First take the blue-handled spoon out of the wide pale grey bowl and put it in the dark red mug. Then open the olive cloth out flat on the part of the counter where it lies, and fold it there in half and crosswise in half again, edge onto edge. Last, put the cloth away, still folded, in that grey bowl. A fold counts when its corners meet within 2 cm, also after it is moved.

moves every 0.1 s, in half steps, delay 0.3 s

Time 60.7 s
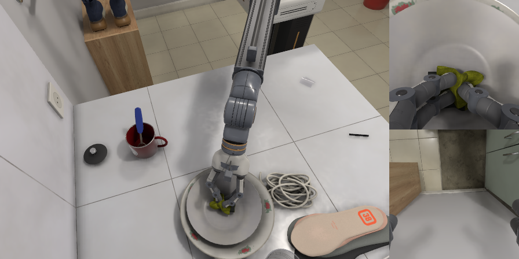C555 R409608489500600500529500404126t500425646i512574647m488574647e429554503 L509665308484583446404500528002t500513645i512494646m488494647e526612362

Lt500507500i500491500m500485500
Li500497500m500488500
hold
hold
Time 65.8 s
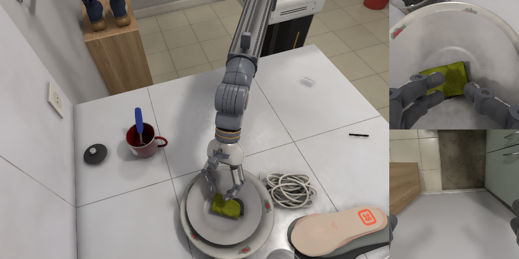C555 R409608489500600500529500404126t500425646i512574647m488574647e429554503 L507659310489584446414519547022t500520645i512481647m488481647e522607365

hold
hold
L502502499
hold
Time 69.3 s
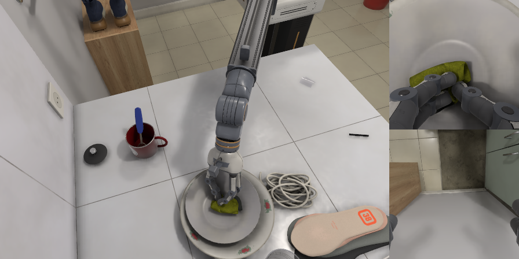C555 R409608489500600500529500404126t500425646i512574647m488574647e429554502 L507666310488583446414519547000t500506646i512494648m488491646e522612365

L501496497
L501488497
L500474496
L500462496
L502452499
L504446507
L505438511
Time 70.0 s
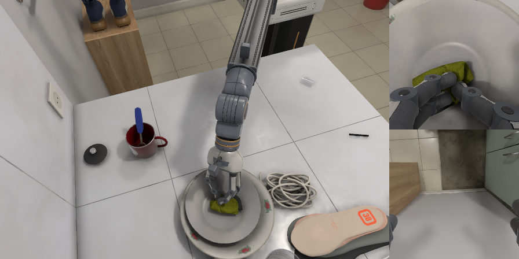C555 R409608489500600500529500404126t500425646i512574647m488574647e429554503 L506662309488584446414518547000t500506646i512494648m488492646e522608364

L505432515
L505430515
L505434515
L505444511
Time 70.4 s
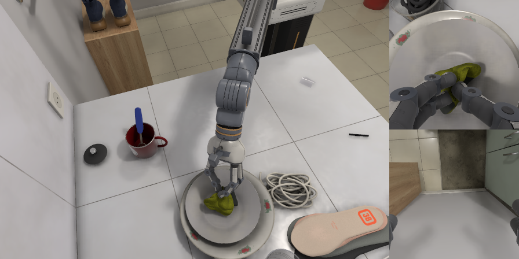C555 R409608489500600500529500404126t500425646i512574647m488574647e429554503 L507650311488584446414518547000t500506646i512494648m488492646e523597367

L505460506
L504480503
hold
hold
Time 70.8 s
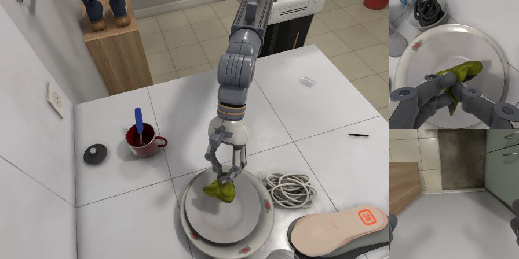C555 R409608489500600500529500404126t500425646i512574647m488574647e429554502 L508637314488584446414518547000t500506646i512494648m488492646e523587369

hold
hold
hold
hold
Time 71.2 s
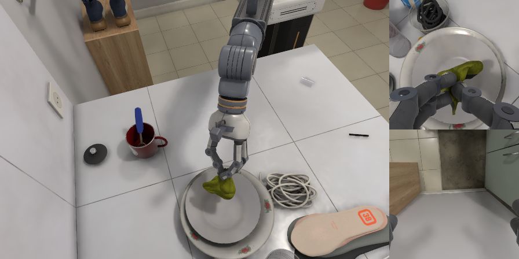C555 R409608489500600500529500404126t500425646i512574647m488574647e429554503 L508635314488584446414518547000t500506646i512494648m488492646e523586369

hold
hold
hold
hold
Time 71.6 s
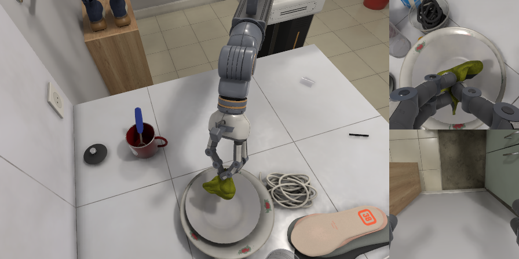C555 R409608489500600500529500404126t500425646i512574647m488574647e429554503 L508635314488584446414518547000t500506646i512494648m488492646e523586369

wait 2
L504500507500506500500
L504498516500512500500
L507496532500524500500
L510494546502536499500
L513492561502546499500
L514492567500552500500
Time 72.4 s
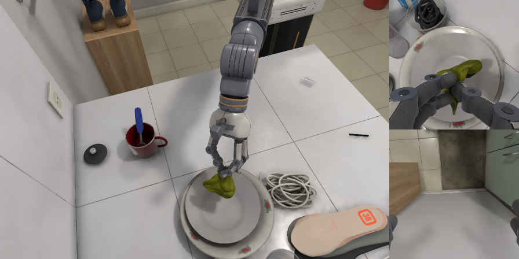C555 R409608489500600500529500404126t500425646i512574647m488574647e429554503 L508634317485583447417518552000t500506646i512494648m488492646e526585372

L514494571500554500500
L514500571502556499500
L513506570502556499500
L514514567502554499500
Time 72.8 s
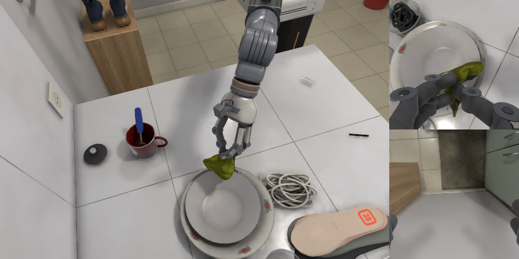C555 R409608489500600500529500404126t500425646i512574647m488574647e429554502 L510632330469584455439519577000t500506646i512494648m488492645e537584381

L512518568502554499500
L512522568502556499500
L510522569500556500500
L512522568501554502500
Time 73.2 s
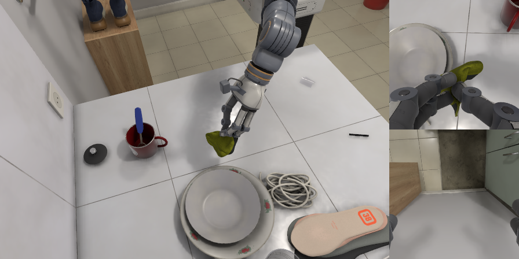C555 R409608489500600500529500404126t500425646i512574647m488574647e429554502 L512634345455584470473519594000t500506646i512495648m488493645e546585387

L511520562502550499500
L508518552502542499500
L507514535502530499500m500515493
L505508522502518499500
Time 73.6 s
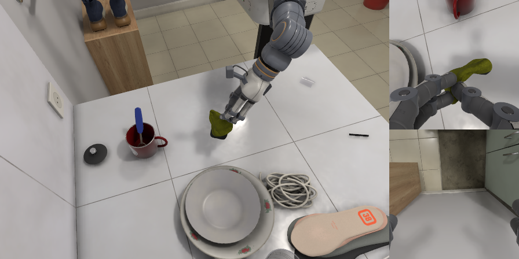C555 R409608489500600500529500404126t500425646i512574647m488574647e429554502 L514638360446584489510519598000t500506646i512495648m488493645e551588390

L503504510502510499500
hold
hold
hold
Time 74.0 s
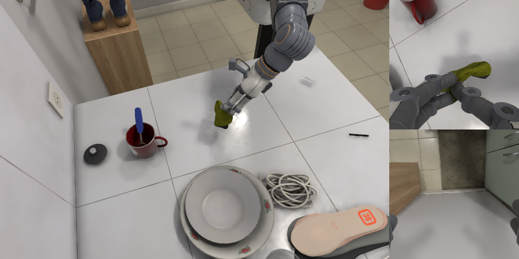C555 R409608489500600500529500404126t500425646i512574647m488574647e429554502 L515640368446584500529518594000t500506645i512495648m488493645e552590391

hold
hold
hold
hold
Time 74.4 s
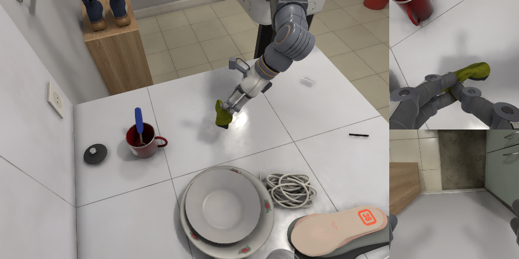C555 R409608489500600500529500404126t500425646i512574647m488574647e429554502 L515640368446584501530518594000t500506645i512495648m488493645e552590391

hold
hold
hold
hold
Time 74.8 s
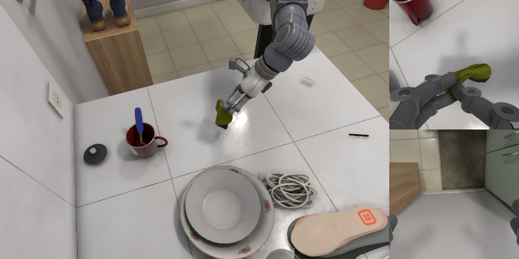C555 R409608489500600500529500404126t500425646i512574647m488574647e429554502 L515640368446584501530518594000t500506645i512495648m488493645e552590391

hold
hold
hold
hold
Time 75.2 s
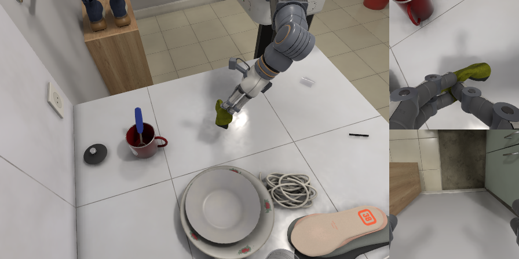C555 R409608489500600500529500404126t500425646i512574647m488574647e429554502 L515640368446584501530518594000t500506645i512495648m488493645e552590391

L502518499498494501500
L504536500499490503500
L506550504501484502500
L512556505501482502500
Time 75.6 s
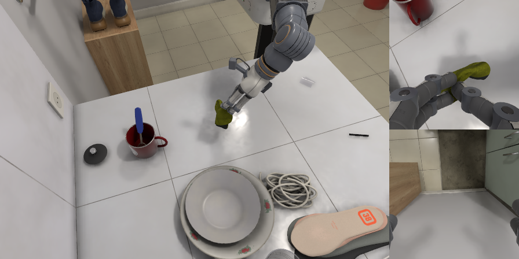C555 R409608489500600500529500404126t500425646i512574647m488574647e429554502 L515640368446584501530518594000t500506645i512495648m488493645e552590391

L516556510500482500500
L522550513500482500500
L527542518500484500500
L533536521500488500500
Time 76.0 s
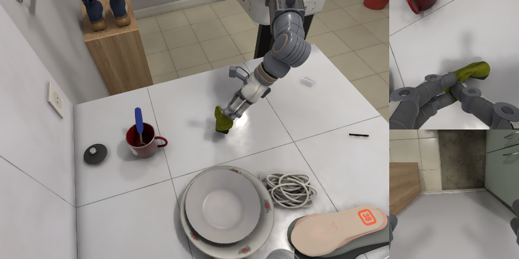C555 R409608489500600500529500404126t500425646i512574647m488574647e429554503 L516650369445584495519518596000t500506645i512495648m488493645e554599396

L536534522500490500500
L536532522500492500500
L533530526500494500500
L530526527500496500500
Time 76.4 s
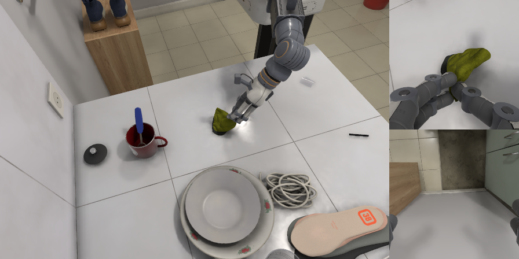C555 R409608489500600500529500404126t500425646i512574647m488574647e429554502 L522658373446584489509518598000t500506645i512495648m488493645e558606404

L526522529
L523520531
L520516530
L515512530
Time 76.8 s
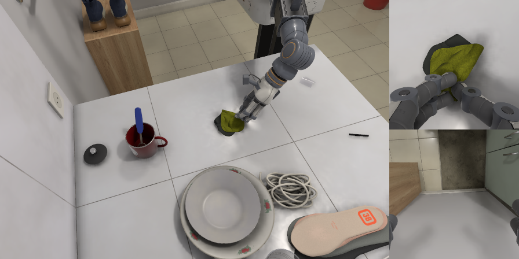C555 R409608489500600500529500404126t500425646i512574647m488574647e429554502 L528664378446583486504519598000t500506645i512495648m488493645e563610410

L511508526
L509506518
L506504508
hold
